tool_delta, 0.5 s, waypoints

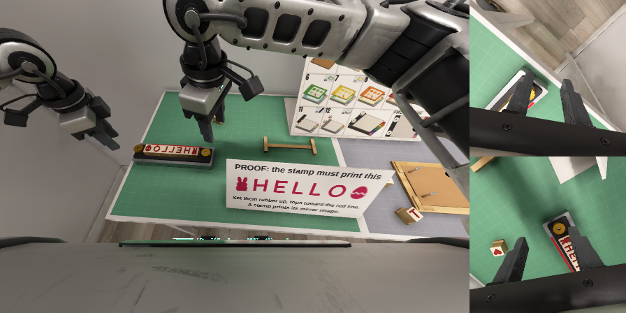R -46 272 243, 0 100 1, -34 0 -94, 55. L -327 336 256, 1 100 0, -44 0 90, 36. Base. Head 0 59. Camera 416, 0 86 52, 100 0 0

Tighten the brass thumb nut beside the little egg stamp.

R548480456500501472506 L500500499 B500500500
